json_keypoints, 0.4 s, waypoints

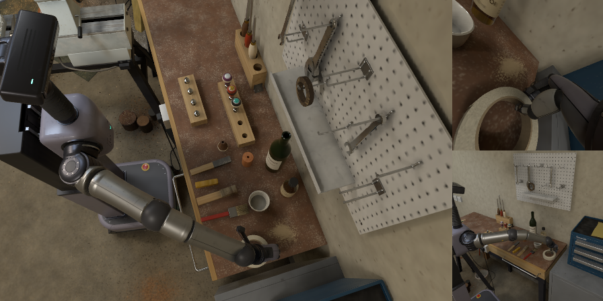R 629 -451 33, 0 0 -100, 100 -2 0, 11, tips 13 25 105, 18 48 106, 3 48 105, -11 43 103. Camera 472 -510 1255, 4 35 -94, 99 -13 0
{"arm": {"points": [629.3, -451.6, 153.3, 613.9, -451.1, 33.3, 644.4, -451.8, 33.3], "thumb": [13.1, 25.1, 104.8], "index": [18.4, 48.3, 106.0], "middle": [3.1, 48.1, 104.9], "ring": [-10.6, 43.1, 102.6]}}

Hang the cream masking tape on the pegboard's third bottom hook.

{"arm": {"points": [625.5, -447.9, 251.5, 631.6, -438.0, 131.7, 651.4, -439.5, 134.3], "thumb": [14.8, 49.7, 94.9], "index": [16.6, 32.4, 99.0], "middle": [4.2, 42.4, 102.2], "ring": [-9.8, 39.5, 100.8]}}
